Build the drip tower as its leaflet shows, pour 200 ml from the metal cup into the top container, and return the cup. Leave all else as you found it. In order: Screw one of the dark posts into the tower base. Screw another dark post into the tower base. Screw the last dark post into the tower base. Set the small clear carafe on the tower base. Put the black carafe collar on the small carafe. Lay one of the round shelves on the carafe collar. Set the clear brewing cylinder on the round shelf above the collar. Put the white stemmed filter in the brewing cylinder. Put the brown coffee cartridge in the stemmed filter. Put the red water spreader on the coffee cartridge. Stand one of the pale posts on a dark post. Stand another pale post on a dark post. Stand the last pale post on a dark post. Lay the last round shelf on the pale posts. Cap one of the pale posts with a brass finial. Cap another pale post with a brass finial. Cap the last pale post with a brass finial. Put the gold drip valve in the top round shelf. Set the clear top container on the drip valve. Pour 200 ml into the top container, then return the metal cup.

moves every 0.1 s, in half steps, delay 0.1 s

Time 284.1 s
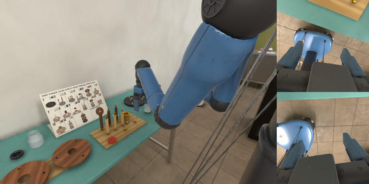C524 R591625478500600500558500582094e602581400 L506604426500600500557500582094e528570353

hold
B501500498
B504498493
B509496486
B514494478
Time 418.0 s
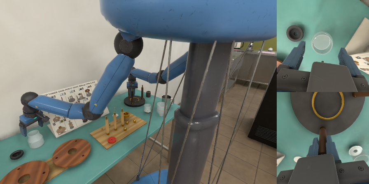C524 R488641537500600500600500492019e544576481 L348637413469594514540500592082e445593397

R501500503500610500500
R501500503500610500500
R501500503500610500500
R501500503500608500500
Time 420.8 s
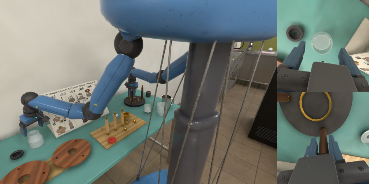C524 R488641538500600500599500487029e544576481 L348637413469594514540500592082e445593397

R500500500500392500500
R500500500500390500500
R500500500500390500500
R500500500500392500500
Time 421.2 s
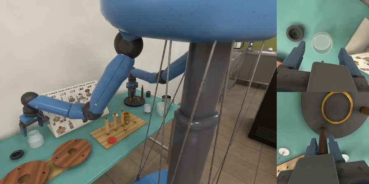C524 R488641538500600500576500565029e544576481 L348637413469594514540500592082e445593397

R500498500500392500500
R500498500500390500500
R500500500500390500500
R501500498500390500500
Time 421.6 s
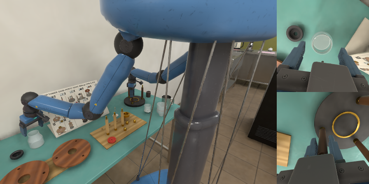C524 R488641538500600500503500600029e544575481 L348637413469594514540500592082e445593397

R503498499500390500500
R502500501500392500500
R500500500500392500500
R500498500502390501500
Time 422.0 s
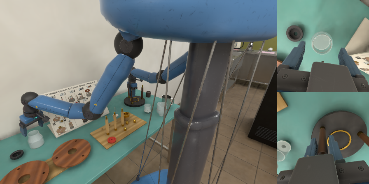C524 R488641538500600499428500569029e544575481 L348637413469594514540500592082e445593397

R500498500502390501500
R500500500500392500500
R500500500500392500500
R500500500500390500500
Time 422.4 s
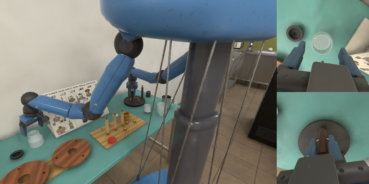C524 R488641538500600500400500493029e544576481 L348637413469594514540500592082e445593397

R500500500500398500500
R500498500500438500500
R501498498500478500500
hold
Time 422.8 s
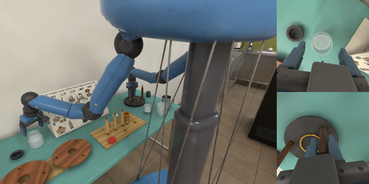C524 R488641538500600500415500447029e544576481 L348637413469594514540500592082e445593397

R500500500500500500471
hold
hold
hold
hold
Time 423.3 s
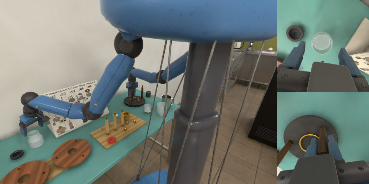C524 R488641538500600500416500446019e544575481 L348637413469594514540500592082e445593397

hold
R502500501500508500500
R502500501500548500500
R502500501500588500500
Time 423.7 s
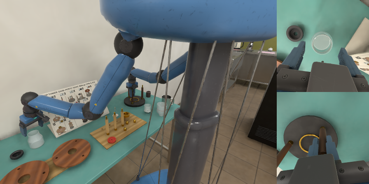C524 R488641538500600500412500453019e544575481 L348637413469594514540500592082e445593397

R500500500500606500500
R500500500500608500500
R500500500500610500500
R500500500500610500500
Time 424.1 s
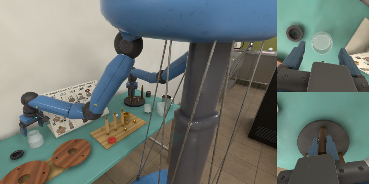C524 R488641538500600500405500530019e544576481 L348637413469594514540500592082e445593397

R500500500500608500500
R500500500500608500500
R500500500500610500500
R499500502500610500500
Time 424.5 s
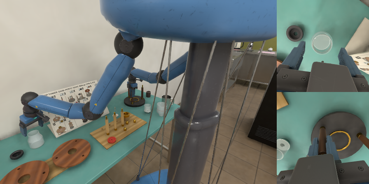C524 R488641538500600500458500591019e544576481 L348637413469594514540500592082e445593397

R499500502500610500500
R499500502500610500500
R499500502500608500500
R498500504500608500500
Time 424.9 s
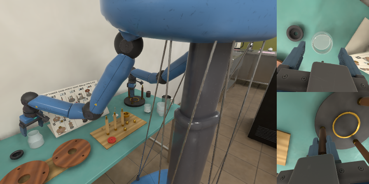C524 R488641537500600500539500592019e544576481 L348637413469594514540500592082e445593397

R498500504500610500500
R498500504500610500500
R498500504500610500500
R498500504500610500500
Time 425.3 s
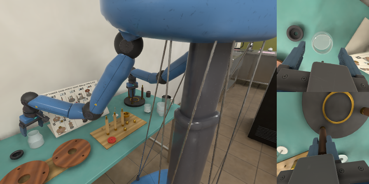C524 R488641537500600500595500532019e544576481 L348637413469594514540500592082e445593397

R500500504500610500500
R500500504500608500500
R500500504500608500500
R500500504500610500500
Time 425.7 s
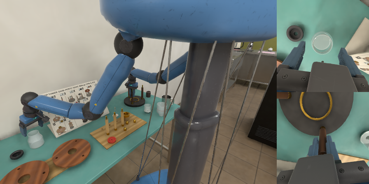C524 R488641537500600500588500452019e544576481 L348637413469594514540500592082e445593397

R500500504500610500500
R503500503500610500500
R503500503500610500500
R503500503500610500500
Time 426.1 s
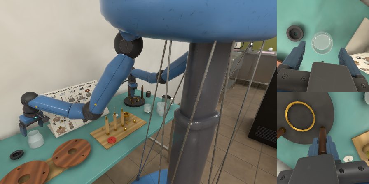C524 R488641537500600500523500403019e544576481 L348637413469594514540500592082e445593397

R501500503500610500500
R499500502500604500514
R499500502500566500509
R501500503500524500500
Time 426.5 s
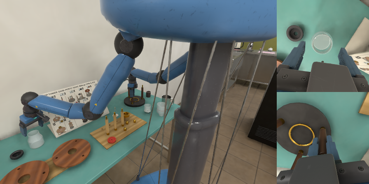C524 R488641537500600500450500414019e544576481 L348637413469594514540500592082e445593397

hold
R501500498500496500500
R501500498500466500500
R501500498500432500500
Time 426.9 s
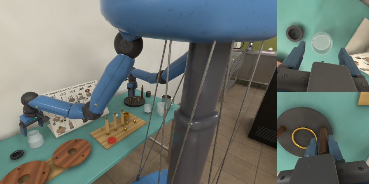C524 R488641538500600500450500413029e544576481 L348637413469594514540500592082e445593397

R500500500500418500500
R500500500500424500500
R500498500500454500500
R500498500500484500500
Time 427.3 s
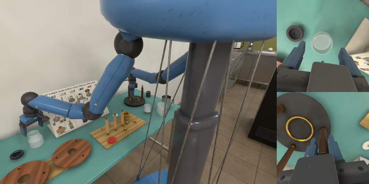C524 R488641538500600500503500400029e544576481 L348637413469594514540500592082e445593397

hold
R500500500500500500471
hold
hold
hold
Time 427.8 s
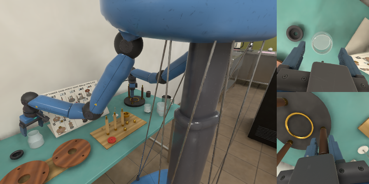C524 R488641538500600500506500400028e544576481 L348637413469594514540500592082e445593397

hold
hold
R501498503500506500500
R501498503500536500500
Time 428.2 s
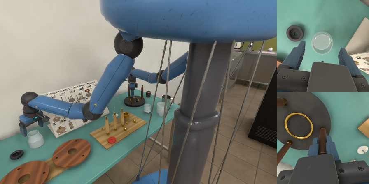C524 R488641537500600500506500400019e544576481 L348637413469594514540500592082e445593397

R501498503500568500500
R499498502500582500500
R499500502500580500500
R499500502500552500500
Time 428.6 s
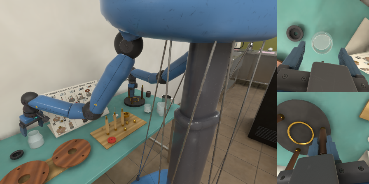C524 R488641537500600500460500409019e544576481 L348637413469594514540500592082e445593397

hold
hold
hold
L497512503
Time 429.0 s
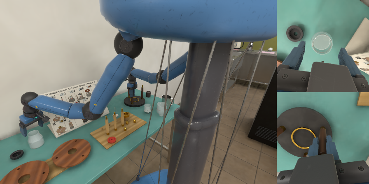C524 R488641537500600500447500415019e544576481 L348637413469594514540500592082e445593397

L491526505
L490532504
L490532504
L494526504
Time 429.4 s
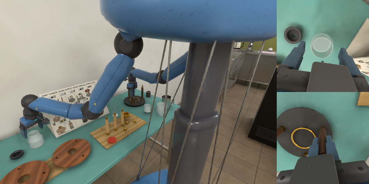C524 R488641537500600500447500415019e544576481 L346643414469594514540500592082e443592398

R502500501500502500500 L497516503
L497506501
hold
hold
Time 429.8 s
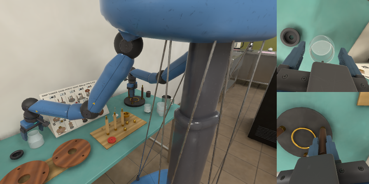C524 R488641537500600500446500416019e544576481 L345646414469594514540500592082e443591398

R502500501500502500518 L500500500500500500460
L500500500500500500460
L500498500500500500460
hold
hold
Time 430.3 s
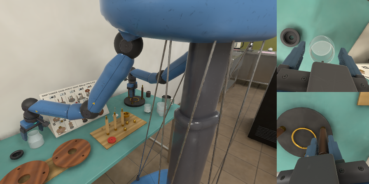C524 R488641538500600500446500416037e544576481 L345646415469594514540500592078e443591398

L500500500500500500460
L500500500500500500460
L500500500500500500490
R500498500500492500500 L500496500500500500490
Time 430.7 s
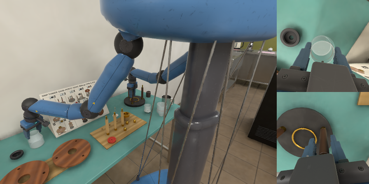C524 R488641538500600500446500416037e544576481 L345646415469594514540500592055e443591398

R500498500500454500500 L500478500499502502490
R500496500500420500500 L502454501501504503500
R500476500500440500500 L507430505503508503500
R500450500 L510412506504514506500
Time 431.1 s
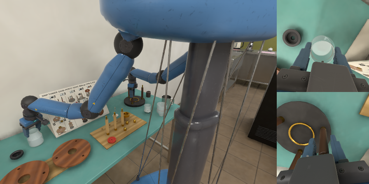C524 R488640538500600500481500402037e544576481 L345639415468593515542500591055e443592398

R501428498 L522404514503516508500
R503416499500498500500 L534404523503518508500
R505424504499488497500 L550412531506518507500
R509444510498478495500 L561422540506518507500
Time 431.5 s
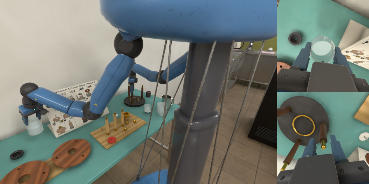C524 R488624538500600500486500401037e543575481 L351618419464591522553501585055e447594398

R516462519499470493500 L571438549504518506500
R521476528500466494500 L577448554505516504500
R527484535500466494500 L584460559505516504500
R530486538500464494500 L587470562505516504500
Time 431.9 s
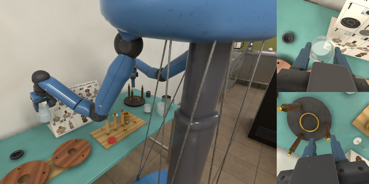C524 R492617543504600500510500400037e543571485 L366605429463588529563501578055e455598400

R533490540502464494500 L586478564506516502500
R537492541502464494500 L587484566504516502500
R540494540503464493500 L586488570504516502500
R544494540503464493500 L583492571504514502500
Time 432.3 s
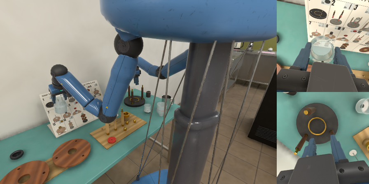C524 R499615552508600503537500407037e545569489 L385601444465586536572501570055e466601402

R548496535502464494500 L580492574504514502500
R552496530504464495500 L578492578504514502500
R554500522504464495500 L575494581504514502500
R556502517505466493500 L572494582502514501500
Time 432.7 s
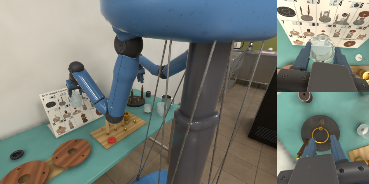C524 R510614559511599509561500421037e550572490 L403599461467585541578500562055e473603405

R558506507505466493500 L569492585502514501500
R557508498506464496500 L565492588502514501500
R552514489506464496500 L563494589503514499500
R549518481506464496500 L560494590501514498500
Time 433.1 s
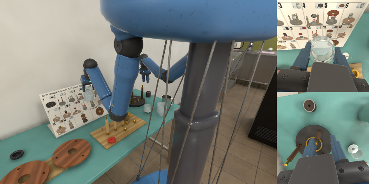C524 R522615560511598516580501440037e558581485 L417598480471584545584501554055e475602411

R544520477506464496500 L558494589500512500500
R542522476506464496500 L558494591500512500500
R542526476506466496500 L558496591501512498500
R543526479506466496500 L558498589501512498500
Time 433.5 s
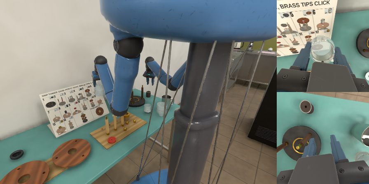C524 R532620555508597523594501465037e567591475 L430597500475585547589500546055e475599422

R544524483505464498500 L561500588498512499500
R542524487507464499500 L561502588498512499500
R541522489507464499500 L564506585498512499500
R542520492507466499500 L568510582496512498500
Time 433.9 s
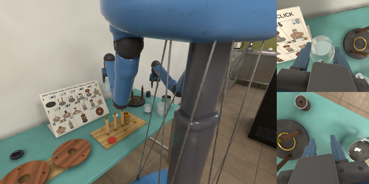C524 R542626552502595530600500492037e575597466 L443597520480586548593500538055e477595433

R540518493506466500500 L572512577497512497500
R536518496506466500500 L574516572496512498500
R534514497506470500500 L578522567496512498500
R528512496506476500500 L582528564496512498500
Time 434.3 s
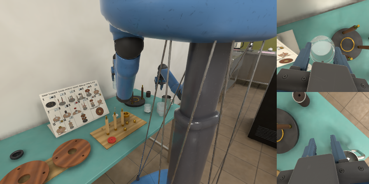C524 R550630551494594534598500518037e581601459 L459601537485587546596501529055e482589443

R520510498504480502500 L581534560494512498500
R515506500502484501500 L580542553493512497500
R509502499502492501500 L578552547493514497500
L574562541493514497500
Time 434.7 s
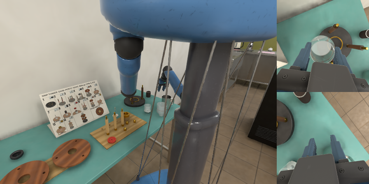C524 R554632551488593535595500532037e584602457 L478609550491590543598500520055e488584451

L562572532492512499500
R500500500 L551578523492510499500
L535576515493510497500
L520566508494510498500
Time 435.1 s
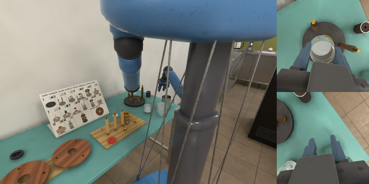C524 R555632551488593536595500531037e584602457 L491626557495593537599500511055e492580456

R500498500 L508554501496506500500
L503540499496504500500
L501520498
hold
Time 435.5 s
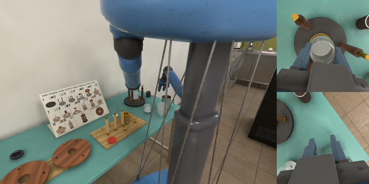C524 R555632551488593536595500531037e584602457 L493636558498594534600500507055e493578458

hold
L498500499
hold
hold
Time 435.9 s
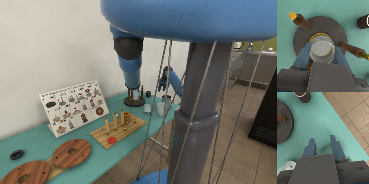C524 R555632551488593536595500531037e584602457 L493637558498594534600500507055e492578458

L498506499
L498514499
L498516499
L498512499
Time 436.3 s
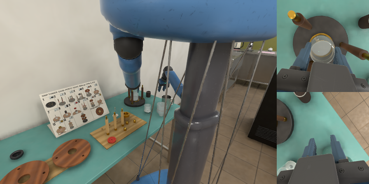C524 R555632551488593536595500531037e584602457 L492639558498594534600500507055e492578458

L500508500
L500508500
hold
hold
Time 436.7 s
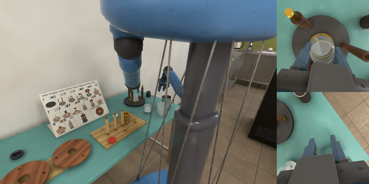C524 R555632551488593536595500531037e584602457 L492641558498594534600500507055e492577458

hold
L501504498500500500518
hold
hold
hold
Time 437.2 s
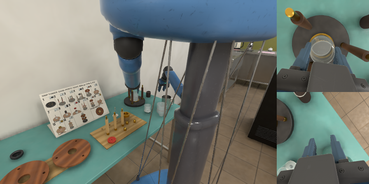C524 R555632551488593536595500531037e584602457 L492641558498594534600500507065e492578458

hold
hold
L502486496
L500466489
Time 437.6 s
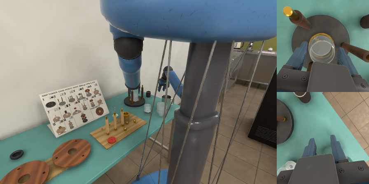C524 R555632551488593536595500531037e584602457 L492640557498594534600500507073e492578458

L498446478500496500500
L495426465500490500500
L483418452500486500511
L467422439498482499500
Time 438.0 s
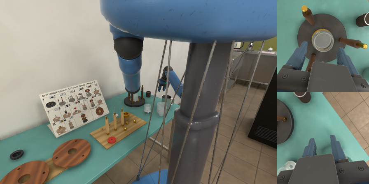C524 R555632551488593536595500531037e584602457 L491625550496594535599500513073e492584451

L451436430497480501500
L438454425497480501500
L429472421498480499500
L423486419500480500500
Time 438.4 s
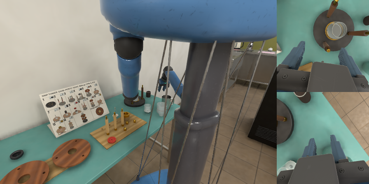C524 R555632551488593536595500531037e584602457 L478614534491594533596499528084e488591441

L421496420499482502500
L420502421497482501500
L420510421498480499500
L420516421498480499500
